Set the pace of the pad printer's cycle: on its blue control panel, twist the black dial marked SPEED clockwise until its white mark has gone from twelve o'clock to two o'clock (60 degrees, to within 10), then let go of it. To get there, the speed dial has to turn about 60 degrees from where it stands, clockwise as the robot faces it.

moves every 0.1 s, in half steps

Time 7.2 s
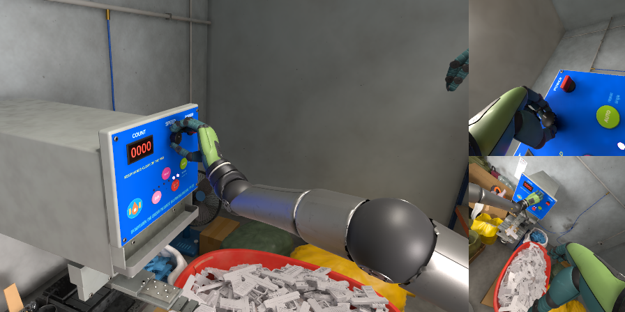C521 R624516403500600500412500547096t515488623i521606624m504606625r487607622l472604602e700524426 L470556431408500540476581446021t515471623i520434626m504436624r488440622l473438609e548552327

L502500499441500525500t502476491i500519494m501506498e502472468
L503500501432500530500t503474490i500520493m501507498e499476465
L503500501428500531500t503475490e504476472
L503500501428502531500t503476491i499518494e507474483
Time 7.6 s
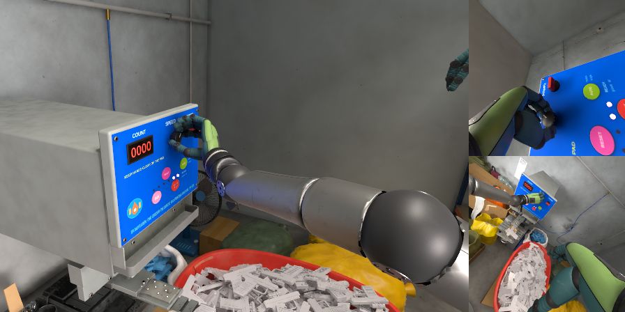C521 R624516403500600500412500547096t515488623i521606624m504606625r487607622l472604602e700524426 L470556431408499539464539415021t515471623i522434626m504436625r488440622l473438609e549546321

L503502501435502527500t503477492m500506497e511474494
L503502501452500519500t503479493i499516495e508482500
L502502499466500513500t504480493m500505498
L500502500483500507500i499515495
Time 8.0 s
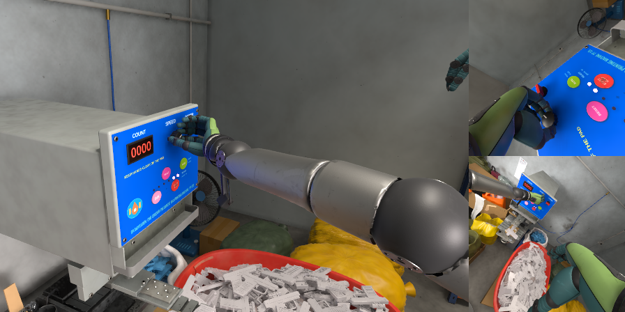C521 R624516403500600500412500547096t515488623i521606624m504606625r487607622l472604602e700524426 L470556431408500540460498408021t514471623i522434626m504436625r488440622l473438609e550543320

L500502500494500502500t503481494
hold
hold
hold
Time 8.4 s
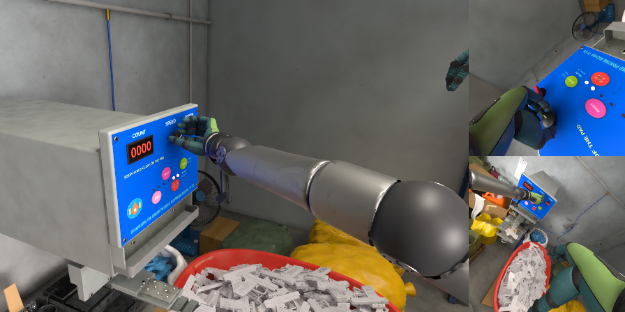C521 R624516403500600500412500547096t515488623i521606624m504606625r487607622l472604602e700524426 L470556431408500540460494409021t514472623i522434626m504436625r488440622l473438609e550544320

L501502502507500496500
L500502500513500494500
L500500500515500493500t505480493
L500500500513500494500t506476492i498519494m500509497r500504500l500504500
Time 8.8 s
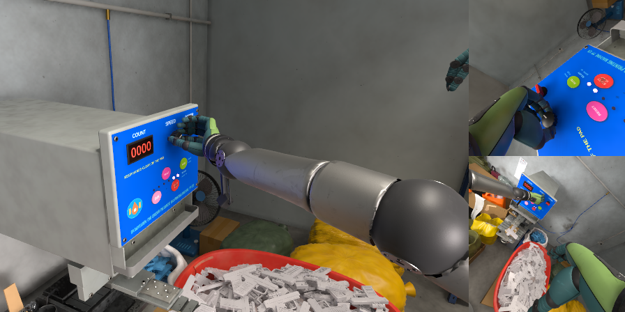C521 R624516403500600500412500547096t515488623i521606624m504606625r487607622l472604602e700524426 L470556431408500540460502408021t514472623i522435625m504436625r488440622l473438609e550543320

hold
hold
hold
Lt504477492m501507498
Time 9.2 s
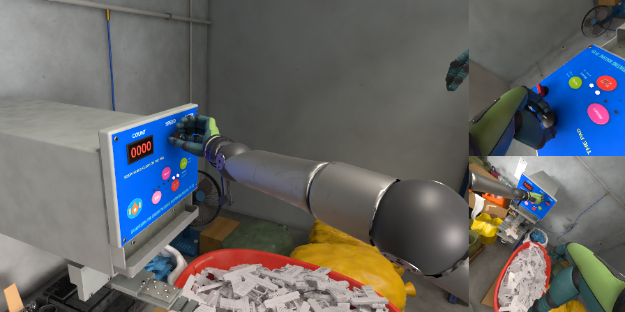C521 R624516403500600500412500547096t515488623i521606624m504606625r487607622l472604602e700524425 L470556432408500540460505409021t515472624i520435626m504438625r488443622l473442609e550543320

Lt502483495i500514496m501505498
L502502499t501494499i500505499m500502500
L506502498t500501500i500499500m500499500r500499500l500499500
L513502496t500501500i499499500r500498500l500498500
L524502490t500501499i500498499m500498499r500497500l500497500
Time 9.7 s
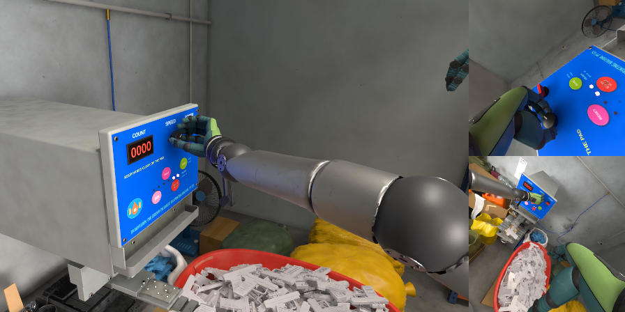C521 R624516403500600500412500547096t515488623i521606624m504606625r487607622l472604602e700524426 L471557431408500540460505408025t515474624i521433626m504436626r488443622l472441609e551542320

L543500482t500501500i500498500m500498499r500497500l500497500e516464476
L559500475t500505500i500495500m500494500r500493500l500493500e517458461
L570498470t500510500i500490500m500488500r500485500l500484500e521456454
L576498468t500514500i500486499m500484500r500480500l499481501e520462450
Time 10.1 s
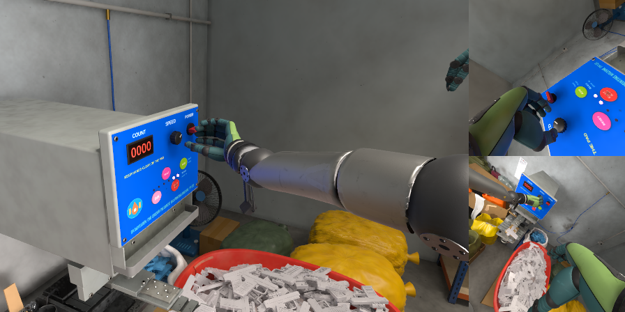C521 R624516403500600500412500547096t515488623i521606624m504606625r487607622l472604602e700524426 L483557426408500540460505409035t515479624i520428626m504430625r488435622l472433609e555533312

L568500470t500517500i500484499m500483500r500477500l498477500e512474452
L557502474t500515501i500485500m500484500r500482500l500482498e508486458
L538502482r500487500e503494470
L524500488t500505500l502495498e500498481
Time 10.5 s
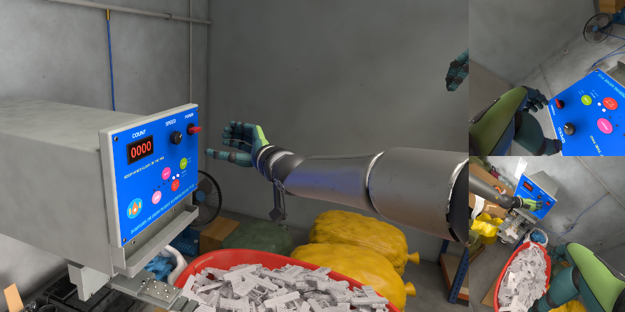C521 R624516403500600500412500547096t515488623i521606624m504606625r487607622l472604602e700524426 L496557420408500540460505408073t515497625i521409625m504410625r487410622l472408608e557529303

Ll501498499e501498491
L502500499
L500500500
hold
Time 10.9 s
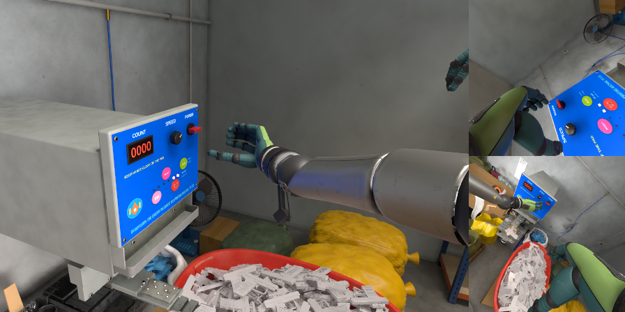C521 R624516403500600500412500547096t515488623i521606624m504606625r487607622l472604602e700524426 L497557420408500540460505408075t515498624i521408626m504408625r487407622l473408608e557529302

hold
hold
hold
hold
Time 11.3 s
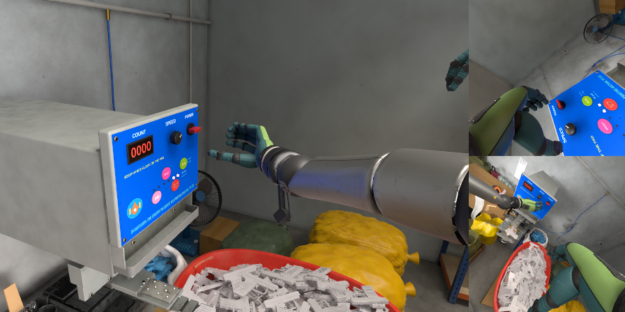C521 R624516403500600500412500547096t515488623i521606624m504606625r487607622l472604602e700524425 L497557420408500540460505408075t515498624i521408626m504408625r487407622l473409608e557529302

hold
hold
hold
hold
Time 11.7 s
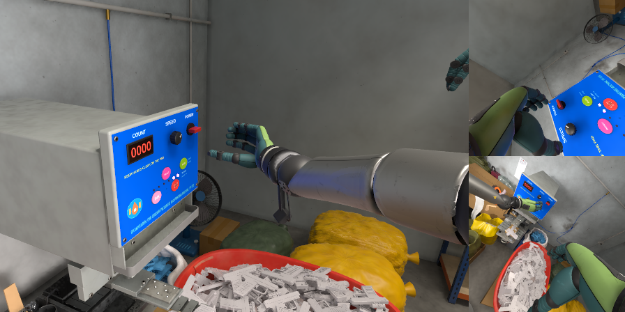C521 R624516403500600500412500547096t515488623i521606624m504606625r487607622l472604602e700524425 L497557420408500540460505408075t515498624i521408626m504408625r487407622l473409608e557529302

done
